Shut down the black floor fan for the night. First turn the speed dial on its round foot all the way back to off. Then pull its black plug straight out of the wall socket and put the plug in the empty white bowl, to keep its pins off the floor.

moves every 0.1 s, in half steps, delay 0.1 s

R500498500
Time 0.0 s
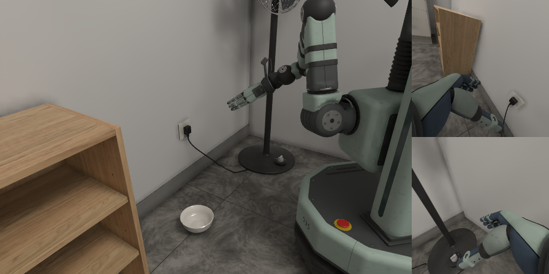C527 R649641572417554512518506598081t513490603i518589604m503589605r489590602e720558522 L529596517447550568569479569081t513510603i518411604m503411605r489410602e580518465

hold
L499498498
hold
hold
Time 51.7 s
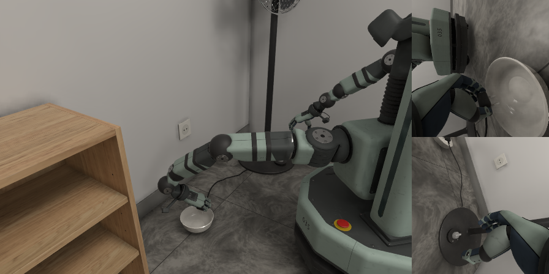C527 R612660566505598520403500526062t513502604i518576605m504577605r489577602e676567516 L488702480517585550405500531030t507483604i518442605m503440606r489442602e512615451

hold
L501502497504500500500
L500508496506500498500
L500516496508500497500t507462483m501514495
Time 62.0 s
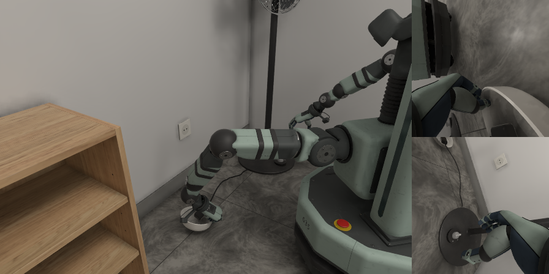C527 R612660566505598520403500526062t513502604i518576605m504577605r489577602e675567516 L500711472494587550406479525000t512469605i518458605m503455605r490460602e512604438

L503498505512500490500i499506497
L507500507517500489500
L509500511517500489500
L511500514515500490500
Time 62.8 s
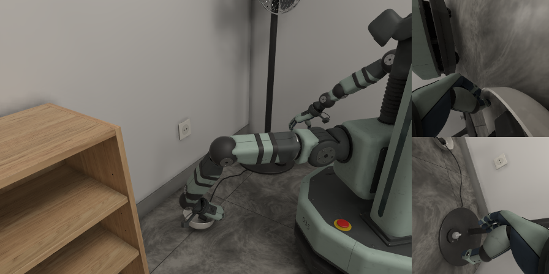C527 R612660566505598520403500526062t513502604i518576605m504577605r489577603e675567516 L503711477503578563404486522000t512469605i518458605m503455605r490461602e512609435

L505498508
hold
hold
L500500500
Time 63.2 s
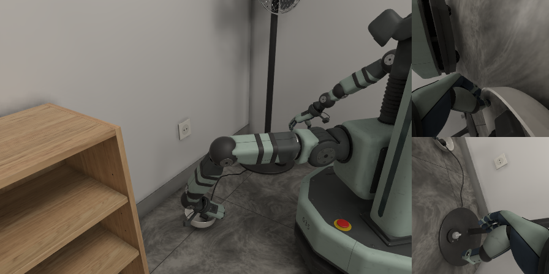C527 R612660566505598520403500526062t513502604i518576605m504577605r489577603e675567516 L504711478503578563404486522000t512469605i518458605m503455605r490461602e512609436

hold
Lt502492497i500503499m500502499
Lt501500500i500499500m500501500
Lt500501500m500499500r500499500
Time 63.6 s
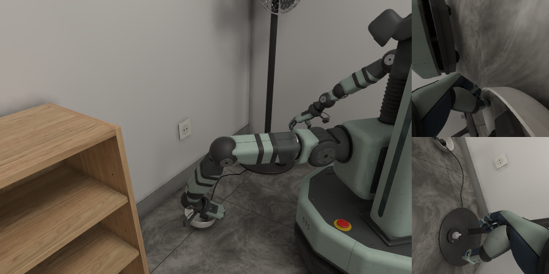C527 R612660566505598520403500526062t513502604i518576605m504577605r489577603e675567516 L504711478503578563404486522001t512470605i518458605m503455605r490461602e512609436

hold
Lt500500499i500498501m500498500r500498500
Li500497501m500498500r500498500
Lt501504500i500492501m500495500r500494500
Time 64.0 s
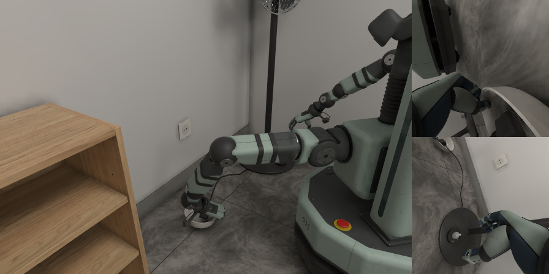C527 R612660566505598520403500526062t513502604i518576605m504577605r489577602e675567516 L504711478503578563404486522004t512471605i517457606m503453605r490459602e512610436

Lt501507500i500486500m500492500r500491500
Lt501511499i500485500m500490500r500488500
Lt501514498i500486499m500489500r500488500
Lt500507500r500491500
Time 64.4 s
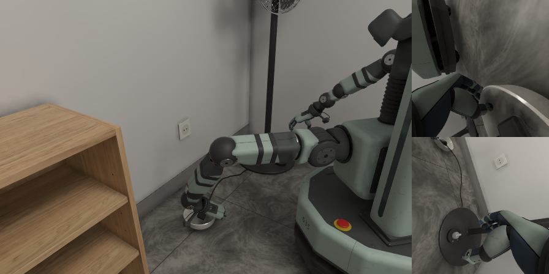C527 R612660566505598520403500526062t513502604i518576605m504577605r489577602e675567516 L504712478503578563404486522026t513482604i517443606m503443605r490447602e512610436

Lt500501500i500496499r500492500
hold
hold
L501494497
